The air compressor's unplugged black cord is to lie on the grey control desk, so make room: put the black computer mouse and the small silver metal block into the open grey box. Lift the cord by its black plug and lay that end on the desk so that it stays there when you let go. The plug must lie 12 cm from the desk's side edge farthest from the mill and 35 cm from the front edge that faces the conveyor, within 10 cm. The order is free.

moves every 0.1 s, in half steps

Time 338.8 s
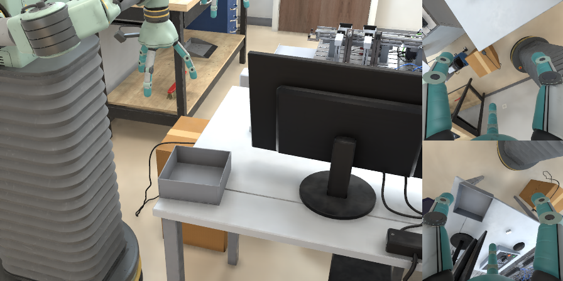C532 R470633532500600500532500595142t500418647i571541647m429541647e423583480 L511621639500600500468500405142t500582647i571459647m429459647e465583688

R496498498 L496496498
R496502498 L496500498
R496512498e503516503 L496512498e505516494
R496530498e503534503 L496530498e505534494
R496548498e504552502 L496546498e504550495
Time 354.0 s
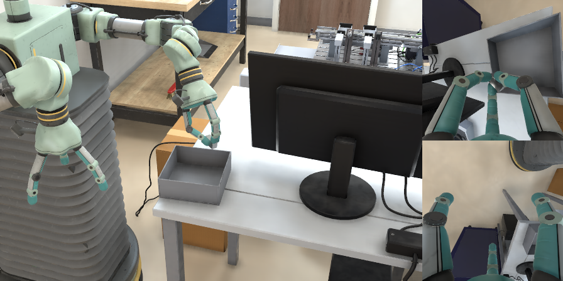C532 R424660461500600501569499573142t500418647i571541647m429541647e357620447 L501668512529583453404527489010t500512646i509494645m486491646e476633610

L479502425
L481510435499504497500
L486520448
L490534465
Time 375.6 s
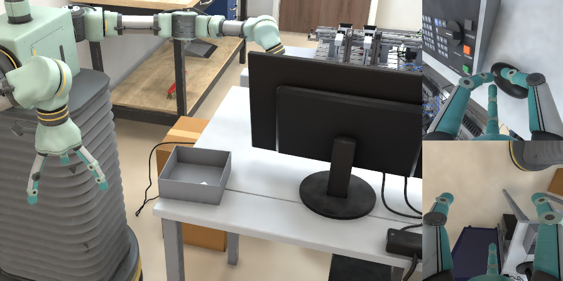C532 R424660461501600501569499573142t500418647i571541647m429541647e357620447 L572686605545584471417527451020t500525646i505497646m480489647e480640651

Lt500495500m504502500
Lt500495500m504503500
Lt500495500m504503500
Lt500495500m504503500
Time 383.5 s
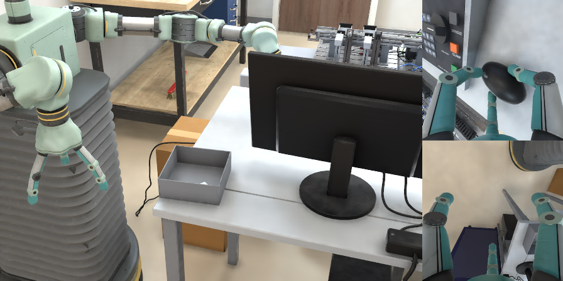C532 R424660461500600501569499573142t500418647i571541647m429541647e357620447 L570692605543586472417526450056t500539647i524486644m466479647e480643652

L491480500i501500501m507510498
L491478500t500493499i502499501m506510498
L491480500i501499501
L493482501
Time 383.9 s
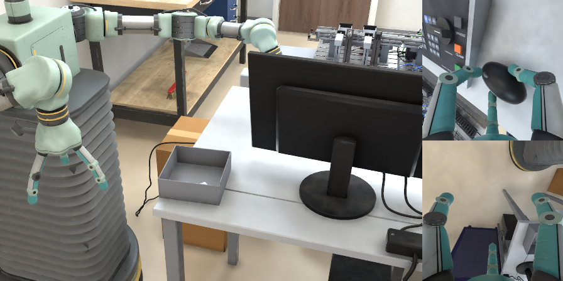C532 R424660461501600501569499573142t500418647i571541647m429541647e357620447 L569689605543586472417526450057t500540647i526485645m465480647e480641654

L495486502m507509498
L495488502
hold
Li501500500m506508498
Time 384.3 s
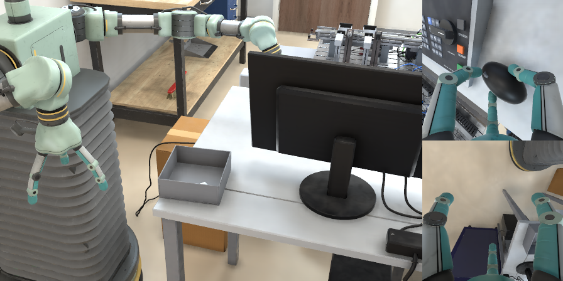C532 R424660461500600501569499573142t500418647i571541647m429541647e357620447 L568687605543586472417526450057t500540647i526485645m465480647e480641654

hold
hold
L496498500
L492496499
L486496496
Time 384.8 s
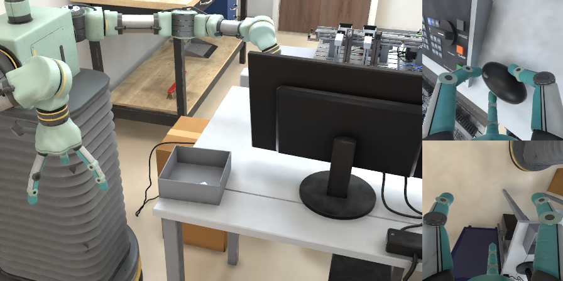C532 R424660461500600501569499573142t500418647i571541647m429541647e357620447 L568687604543586472417526450058t500540647i526485645m465480647e480641655

L483496494
L478496490500498500500
L473494486
L466492483500496500500
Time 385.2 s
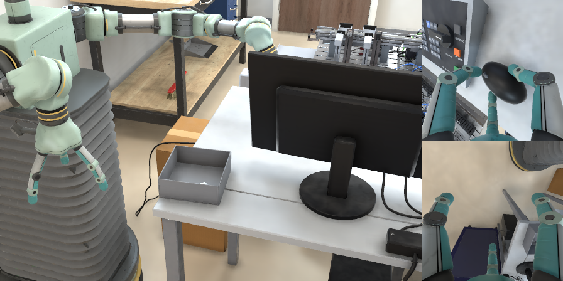C532 R424660461500600501569499573142t500418647i571541647m429541647e357620447 L564687602544586472418526450058t500540647i526485645m465480647e479641657

L463492481500496500500
L458492477500494500500
L453492472
L448492470500494500500
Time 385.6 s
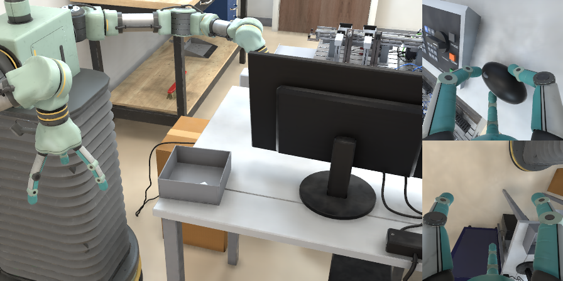C532 R424660461500600501569499573142t500418647i571541647m429541647e357620447 L557686598545586474419526447058t500540647i526485645m465480647e479641661

L444492468500494500500
L439492464499492502500
L434492462499492502500
L432490461499492502500
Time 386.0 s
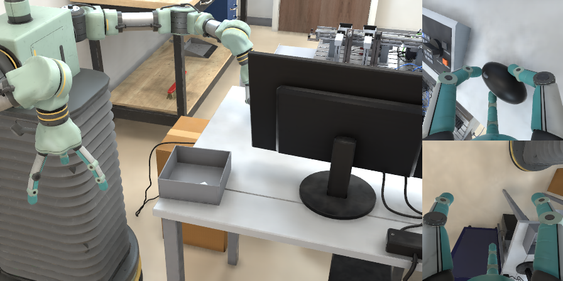C532 R424660461500600501569499573142t500418647i571541647m429541647e357620447 L547685591546586476422526443058t500540647i526485645m465480647e478640663

L430490460500492500500
L430490460500492500500e503500488
L431492458500494500500e504504482
L432490456500492500500
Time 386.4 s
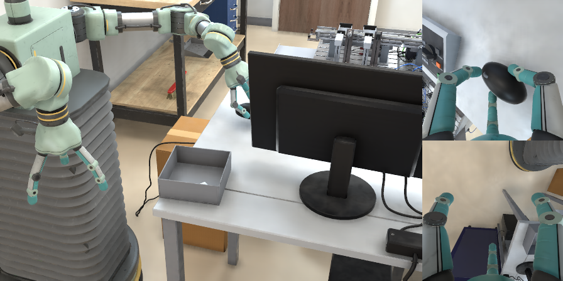C532 R424660461500600501569499573142t500418647i571541647m429541647e357621448 L535684584547586478424526440058t500540647i526485645m465480647e478640662

L435488455500492500500
L435486453500492500500
L441482451499492502500
L444476449499492502500
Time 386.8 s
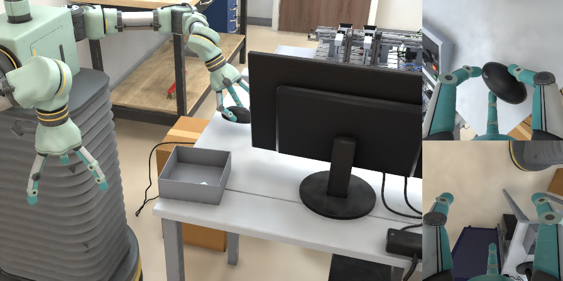C532 R424660461500600501569499573142t500418647i571541647m429541647e357620447 L524682576548586480428526436058t500540647i526485645m465480647e480638657

L449476447501490503500
L451472443502490501500e507464435
L455470440500490500500e505454430
L456468441500490500500e503460431
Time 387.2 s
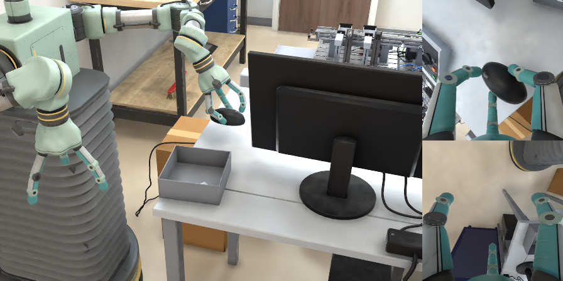C532 R424660461500600501569499573142t500418647i571541647m429541647e357620447 L516677565549586484432526432058t500540647i526485645m465480647e481632647

L456470441500490500500e499460429
L456470441500490500500e495456432
L456470441500490500500
L459472440500490500500
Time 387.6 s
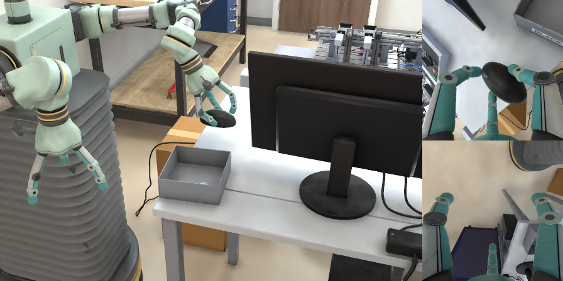C532 R424660461501600501569499573142t500418647i571541647m429541647e357620448 L509673555550586487436526428058t500540647i526485645m465480647e480624635

L463478437500490500500
L467484432498490499500e483474416
L468488431498490499500e479476414
L468492429498490499500
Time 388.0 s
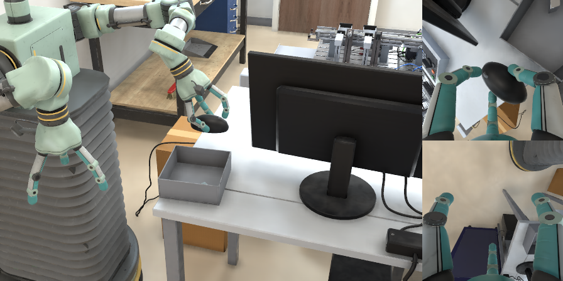C532 R424660461500600501569499573142t500418647i571541647m429541647e357620447 L503670542550586490441526424058t500540647i526485645m465480647e477619621

L471494428500490500500
L473494429500490500500
L473494429500490500500
L473494429498490499500
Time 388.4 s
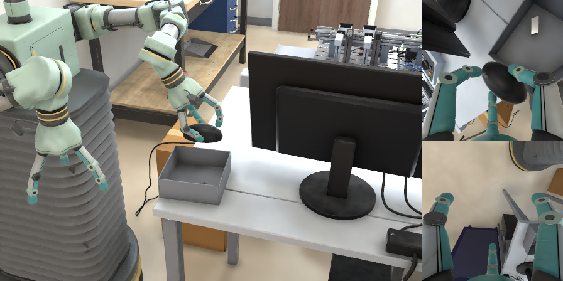C532 R424660461500600501569499573142t500418647i571541647m429541647e357620447 L498670529551586493446526420058t500540647i526485645m465480647e472617606

L475496429498490499500
L477498435498490499500
L480502443500492500500
L484508453500494500500
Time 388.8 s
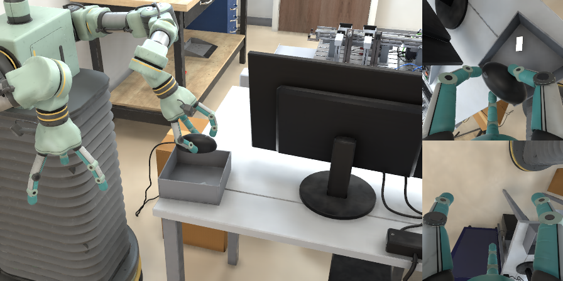C532 R424660461500600501569499573142t500418647i571541647m429541647e357620448 L494670518551586496450526417058t500540647i526485645m465480647e465617592

L488514464500494500500
L491520476
L494524484
L497524492
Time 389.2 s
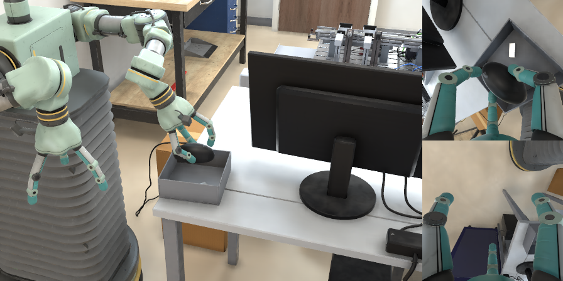C532 R424660461501600501569499573142t500418647i571541647m429541647e357620448 L493674513551586498452526416058t500540647i526485645m465480647e461620586

L498522495
L498520499
L498516499e494510489
L499512502
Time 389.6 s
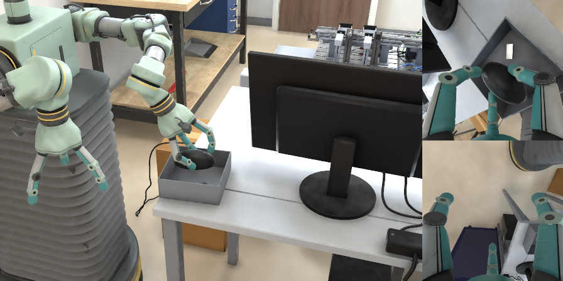C532 R424660461500600501569499573142t500418647i571541647m429541647e357620448 L493678512551586497452526416058t500540647i526485645m465480647e461623585

hold
L498502504
L498498504500498500500
hold
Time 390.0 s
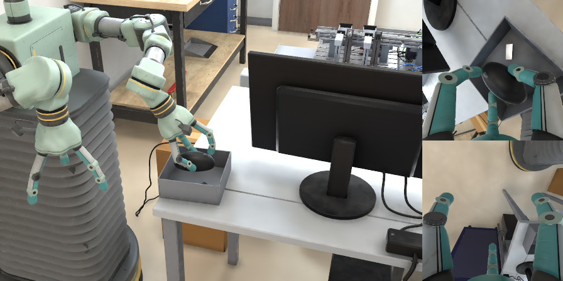C532 R424660461500600501569499573142t500418647i571541647m429541647e357620447 L493679512551586498453526416058t500540647i526485645m465480647e461623584

hold
hold
hold
Lm508508498
L500496504
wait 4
L498498504
L499500502
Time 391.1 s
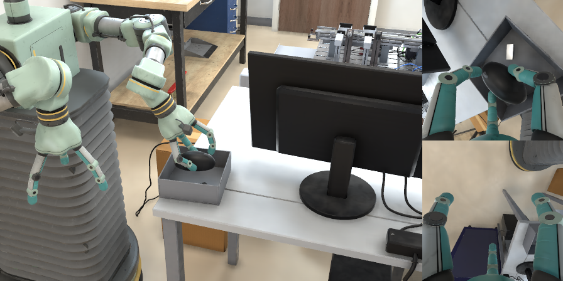C532 R424660461500600501569499573142t500418647i571541647m429541647e357620447 L494679512551586498453526416058t500540647i526485645m465479647e461623584

L499504502
L499506502
L497508503
L497510503
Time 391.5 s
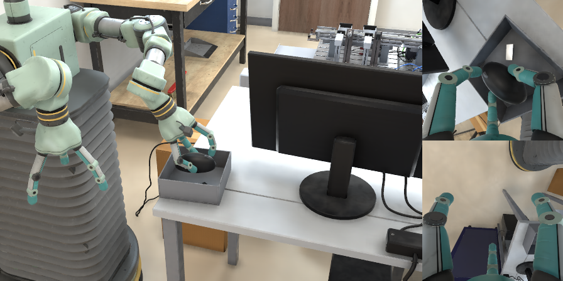C532 R424660461501600501569499573142t500418647i571541647m429541647e357620447 L494681512551586498453526416058t500540647i526485645m465479647e461624584

L497510503
L498512504
L498510504
L498512504
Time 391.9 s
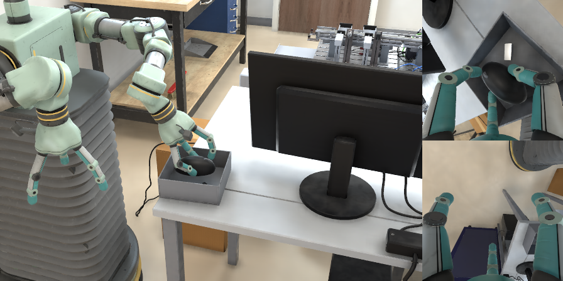C532 R424660461501600501569499573142t500418647i571541647m429541647e357620447 L494683512551586498453526416058t500540647i526485645m465479647e461625584

L498510504
L498512504
L498510504
L498510504
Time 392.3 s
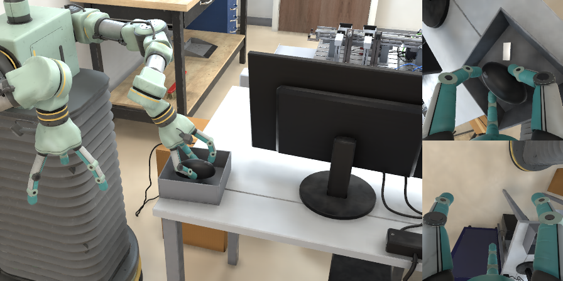C532 R424660461501600501569499573142t500418647i571541647m429541647e357620447 L494686512551586498453526416058t500540647i526485645m465479647e461627584

L498510504
L498510504
L498510504
L499510502
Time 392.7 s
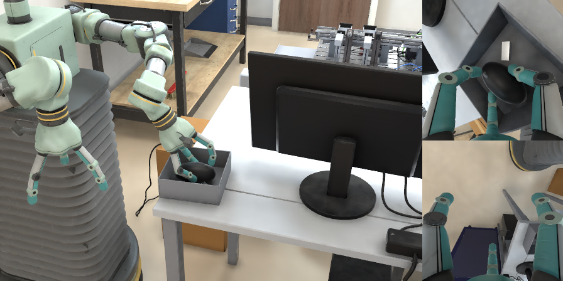C532 R424660461500600501569499573142t500418647i571541647m429541647e357620447 L494688512551586498453526416058t500540647i526485645m465479647e461629584

L499510502
L499510502
L497510503
L497510503
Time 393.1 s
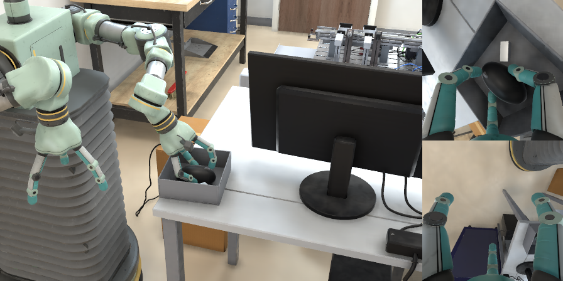C532 R424660461501600501569499573142t500418647i571541647m429541647e357620447 L494691512551586498453526416058t500540647i526485645m465479647e461630584

L497506503
L498502504
hold
L498498504
hold
L498498504
hold
Lt500495499m505506499
Lt500498500m502502500
Lt500501500i501500500m499500500
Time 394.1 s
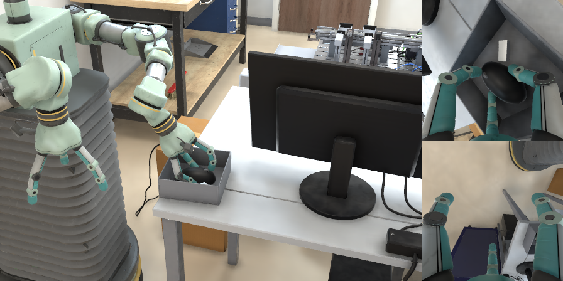C532 R424660461501600501569499573142t500418647i571541647m429541647e357620448 L494692512551586498453526416058t500540647i526485645m465478647e461631584

Lt500502500i502499500m498499500
Lt500504500i503498500m497499500
Lt500504500i504497500m496498500
Lt500508500i512493501m493497500
Lt500505500i512493501m495498500
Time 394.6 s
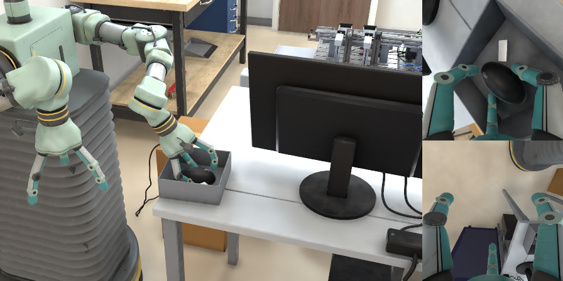C532 R424660461500600501569499573142t500418647i571541647m429541647e357620448 L494692512551586498453526416074t500547647i535480646m460476647e461631584

Lm497500500
Lt500500499
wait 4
L498496504
L498494504
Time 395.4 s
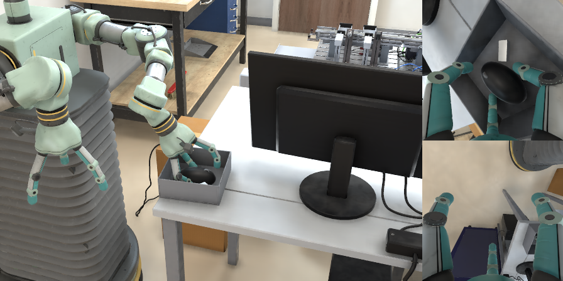C532 R424660461501600501569499573142t500418647i571541647m429541647e357620448 L494692512551586498453526416080t500548646i541476646m458476647e461631584

hold
L498492504
hold
hold
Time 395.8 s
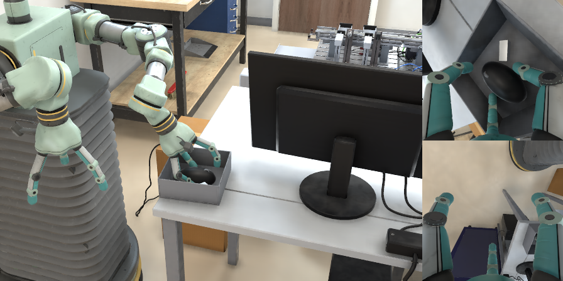C532 R424660461501600501569499573142t500418647i571541647m429541647e357620447 L494691512551586498453526416080t500548646i541476646m458476647e461630584

hold
L498490504
L498482504
L497466503
L497456503
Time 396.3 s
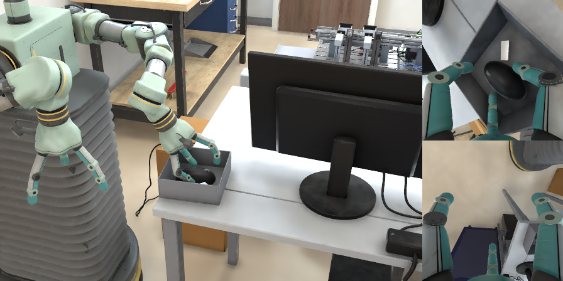C532 R424660461500600501569499573142t500418647i571541647m429541647e357620447 L493688512551586498453526416080t500548646i541476646m458476647e461629584

L497446501
L497444503
L495442506
L493444510
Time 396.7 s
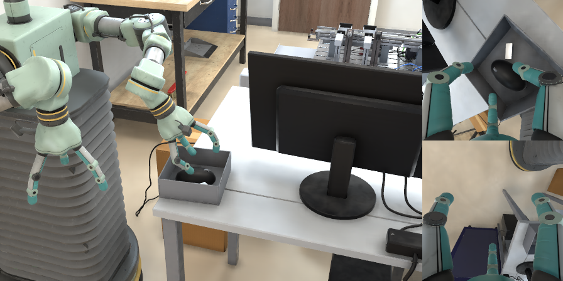C532 R424660461501600501569499573142t500418647i571541647m429541647e357620447 L493679512551586498453526416080t500548646i541476646m458476647e461623584

L492446514
L488450517
L489458515
L492470512
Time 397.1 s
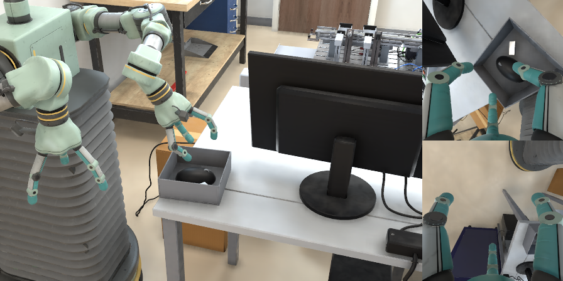C532 R424660461501600501569499573142t500418647i571541647m429541647e357620448 L492671514551586498453526416080t500548646i541476646m458476647e461616587

L496484509
L498492505
hold
hold
L498496505t500495500i496502500m504502499
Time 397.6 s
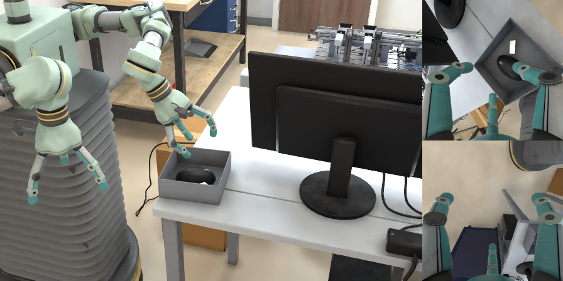C532 R424660461500600501569499573142t500418647i571541647m429541647e357620448 L491670515551586498453526416080t500548646i541476646m458476647e461615587

L498496510498498499500
L499496517t500495500i496502500m505502499
L498496523497496501500i497502500m503502500
L498494530497494503500t500493499i490506498m510506499e515506520
